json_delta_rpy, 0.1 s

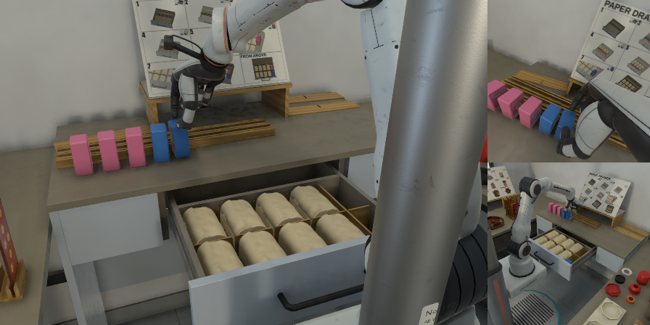R 718 174 222, 3 30 -95, 100 0 3, 26, tips 23 34 156, 23 99 158, 9 64 89, -14 61 80, -31 59 72. Base. Camera -231 335 583, 85 -30 -44, -34 -94 -1

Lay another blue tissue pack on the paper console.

{"arm": {"rotation": {"roll": 0.3, "pitch": -0.2, "yaw": 0.0}, "grip": 0.08}}
